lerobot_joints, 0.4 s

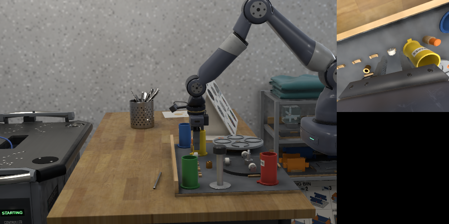R joints 5 56 79 -7 44 2, 558 -66 70, 0 -8 -100, -4 -100 8, 36. Torso joints 520. Base. Camera 752 1704 534, -5 -98 -19, -100 6 -3
{"j1.pos": 5.4, "j2.pos": 56.0, "j3.pos": 79.4, "j4.pos": -6.9, "j5.pos": 44.4, "j6.pos": 1.9, "grip.pos": 33, "t1.pos": 519.8, "forward.pos": 0.0, "left.pos": 0.0, "turn_left.pos": 0.0}

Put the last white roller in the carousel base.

{"j1.pos": 5.4, "j2.pos": 58.6, "j3.pos": 79.0, "j4.pos": -7.2, "j5.pos": 42.1, "j6.pos": 2.3, "grip.pos": 33, "t1.pos": 519.8, "forward.pos": 0.0, "left.pos": 0.0, "turn_left.pos": 0.0}
